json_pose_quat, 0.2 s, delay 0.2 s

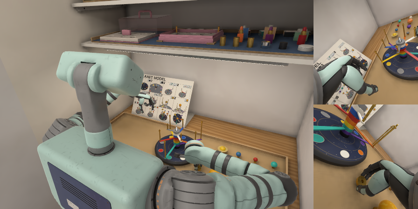R 426 -113 31, 0 1 -100, 100 3 0, 24, tips 13 20 104, 21 57 106, 6 57 105. L 531 236 196, -9 -15 -98, -87 50 0, 32, tips 13 -9 105, 13 -69 105, 5 -36 63. Base. Camera -220 -345 737, 72 50 -48, 54 -84 -6
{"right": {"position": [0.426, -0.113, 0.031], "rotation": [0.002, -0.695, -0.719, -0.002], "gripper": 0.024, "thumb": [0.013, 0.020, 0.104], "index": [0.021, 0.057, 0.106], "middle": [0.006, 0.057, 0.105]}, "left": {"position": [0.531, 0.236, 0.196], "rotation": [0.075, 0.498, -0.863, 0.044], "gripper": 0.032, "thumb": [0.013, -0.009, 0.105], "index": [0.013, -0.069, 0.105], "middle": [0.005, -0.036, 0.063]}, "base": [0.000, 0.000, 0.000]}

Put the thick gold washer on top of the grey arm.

{"right": {"position": [0.429, -0.111, 0.079], "rotation": [-0.001, -0.687, -0.727, 0.001], "gripper": 0.009, "thumb": [0.014, 0.034, 0.101], "index": [0.019, 0.049, 0.104], "middle": [0.005, 0.051, 0.103]}, "left": {"index": [0.013, -0.070, 0.105]}}
